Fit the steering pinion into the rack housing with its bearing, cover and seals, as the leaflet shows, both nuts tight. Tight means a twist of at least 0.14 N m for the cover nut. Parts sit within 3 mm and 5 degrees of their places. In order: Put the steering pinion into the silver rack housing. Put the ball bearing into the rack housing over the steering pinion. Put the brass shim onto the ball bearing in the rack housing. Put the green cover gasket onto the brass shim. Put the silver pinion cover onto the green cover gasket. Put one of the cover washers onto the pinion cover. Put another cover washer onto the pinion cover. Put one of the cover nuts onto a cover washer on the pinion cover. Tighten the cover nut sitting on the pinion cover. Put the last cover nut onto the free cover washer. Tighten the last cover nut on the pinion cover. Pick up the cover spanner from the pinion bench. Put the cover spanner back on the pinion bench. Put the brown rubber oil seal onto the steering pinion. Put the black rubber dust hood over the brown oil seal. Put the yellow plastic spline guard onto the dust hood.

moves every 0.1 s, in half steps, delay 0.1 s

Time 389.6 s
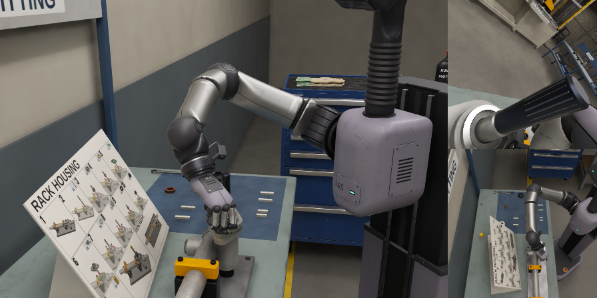C518 R498612453500600500558500419000t514530590i516547591m506538554r492536548e498555541

Rt500494501i499505500
Rt500488501i498512500m500499504r500499503
Rt500493501i499509500m500499506r500499505
Ri499505500m500499506
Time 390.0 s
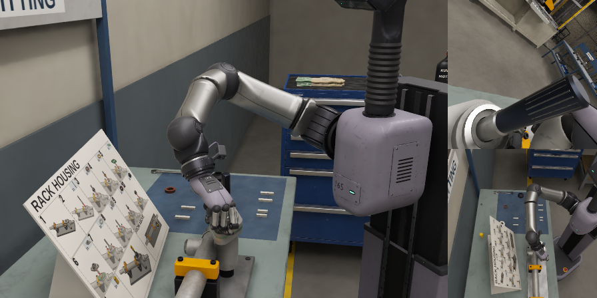C518 R498612453500600500558500419012t513522590i514556591m506537556r492534550e498555541

Rm500500505r500500504
R502498498500496502500r500500503
R502498498500470502500t501500500
R504498496500440500500
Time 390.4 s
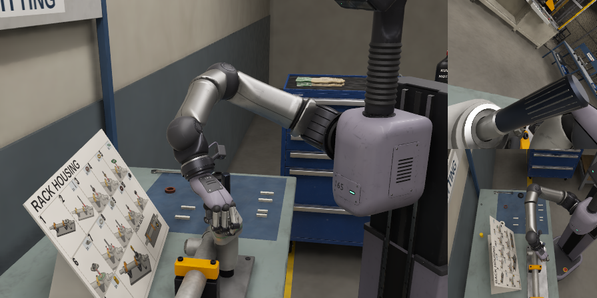C518 R498612453499600500560501420015t513520591i514559591m506536562r492534555e498555541

R504500496500412500500
R504500496500398500500
R504500498500390500500
R506498499500390500500
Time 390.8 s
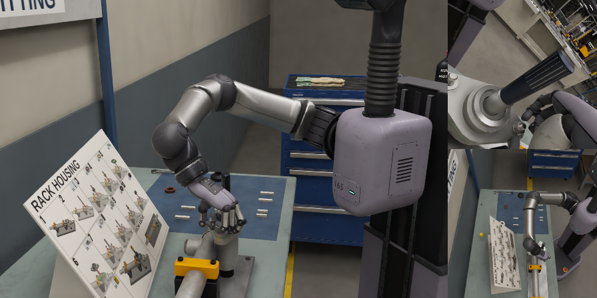C518 R498612453499600499593501463015t514520591i514559591m506537562r492534555e496560531

R506498499500396500500
R506498499502412500500
R504500500502442500500
hold
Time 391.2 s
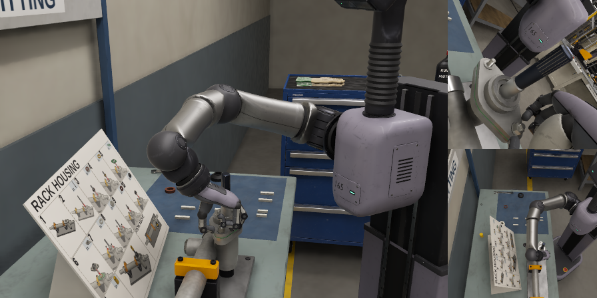C518 R498612454500600499597500523015t514520591i514559591m506537562r492534555e498563515

hold
hold
R502498500
Re498506502
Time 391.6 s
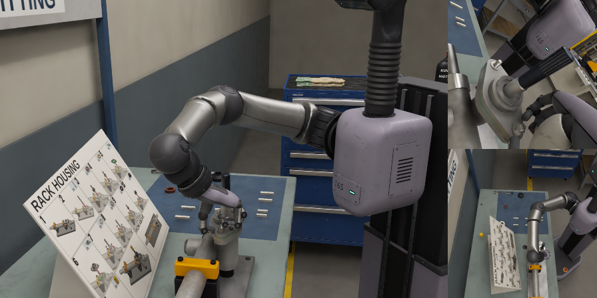C518 R498612454500600499595500530015t514520591i514559591m506537562r492534555e499564512

hold
hold
hold
Rt500504500i500496500
Rt500505500
